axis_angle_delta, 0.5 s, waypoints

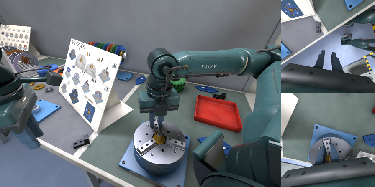R 304 -272 84, 0 -1 -100, -50 -86 1, 16. L 399 30 151, 0 0 -100, -96 27 0, 22. Base. Head -37 34. Camera 100 -54 408, 66 -50 -57, -60 -80 0

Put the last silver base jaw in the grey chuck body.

right position: 0.0 0.0 0.0; rotation: 0.76 -0.20 -0.62 0.2; gripper: 3.1
left position: 0.0 0.0 0.0
base: 0.0 0.0 0.0
